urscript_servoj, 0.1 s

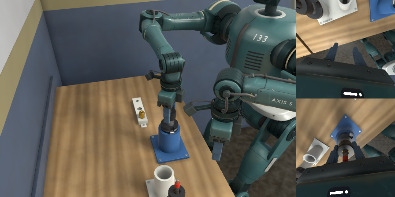R joints 98 11 -95 90 -82 86 -50, 436 18 163, 0 0 -100, -79 -62 0, 42. L joints 113 56 -104 107 104 -92 3, 432 261 222, -1 0 -100, -73 -69 1, 47. Torso joints 394. Base. Camera 815 621 761, -36 -72 -59, -89 46 -3
servoj([1.7041, 0.1970, -1.6652, 1.5702, -1.4373, 1.5072, -0.8764]) # right
rq_move(158) # right
servoj([1.9710, 0.9847, -1.8138, 1.8717, 1.8145, -1.6015, 0.0491]) # left
rq_move(146) # left
set_torso([0.394])
set_base([0.000, 0.000, 0.0000])

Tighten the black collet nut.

servoj([1.7174, 0.1913, -1.6815, 1.5668, -1.4254, 1.4999, -0.3886]) # right
rq_move(180) # right
